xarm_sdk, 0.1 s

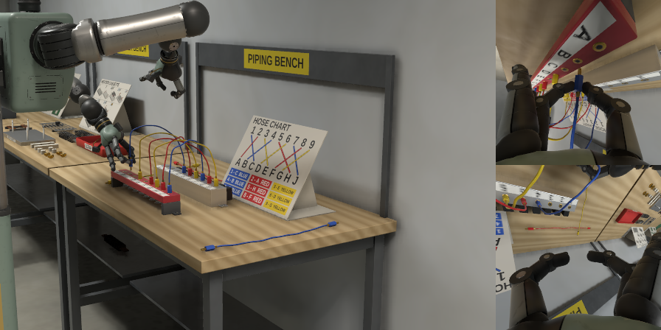R 537 105 354, 23 57 -79, -43 79 44, 24, tips 0 -22 129, 23 103 129, 0 20 131, -23 103 129. L 430 208 109, 37 -57 -74, 82 57 -2, 6, tips 0 13 144, 23 -84 143, 0 -11 145, -23 -78 145. Base. Camera -490 -2064 608, 52 83 -21, 85 -53 0
right.set_servo_cartesian([537.1, 104.9, 354.0, 150.9, 25.5, -164.6])
right.set_gripper_position(163)
right.move_thumb(0.0, -21.8, 129.0)
right.move_index(23.0, 102.9, 128.9)
right.move_middle(0.0, 20.0, 130.9)
right.move_ring(-23.0, 102.9, 128.8)
left.set_servo_cartesian([429.7, 208.5, 108.7, -178.3, 42.5, 125.7])
left.set_gripper_position(41)
left.move_thumb(0.0, 12.9, 143.6)
left.move_index(23.0, -83.5, 143.4)
left.move_middle(0.0, -10.9, 145.3)
left.move_ring(-23.0, -77.8, 145.4)
base.move(0.0, 0.0, 0.0)

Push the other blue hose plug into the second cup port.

right.set_servo_cartesian([535.8, 101.9, 350.4, 157.3, 27.8, -154.2])
right.set_gripper_position(160)
right.move_thumb(0.0, -21.7, 129.0)
right.move_index(23.0, 103.1, 129.1)
right.move_middle(0.0, 19.4, 130.6)
right.move_ring(-23.0, 103.7, 128.4)
left.set_servo_cartesian([429.2, 208.5, 106.4, -178.4, 42.5, 125.7])
left.set_gripper_position(0)
left.move_thumb(0.0, -10.0, 130.6)
left.move_index(23.0, -89.2, 139.6)
left.move_middle(0.0, 24.1, 123.1)
left.move_ring(-23.0, -77.5, 145.5)
